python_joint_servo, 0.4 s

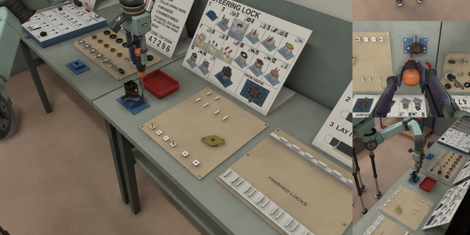R joints -50 110 74 101 68 100 130, 697 -42 181, 3 -1 -100, 11 99 0, 32. Torso joints 600. Base. Camera 154 -678 682, 55 49 -68, 66 -75 0
arm.servo_j([-0.868, 1.913, 1.285, 1.764, 1.193, 1.746, 2.274])
arm.gripper.move(0.032)
torso.move(0.600)
base.move(0.000, 0.000, 0.000)

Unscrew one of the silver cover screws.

arm.servo_j([-0.853, 1.938, 1.267, 1.722, 1.152, 1.796, 2.283])
arm.gripper.move(0.022)
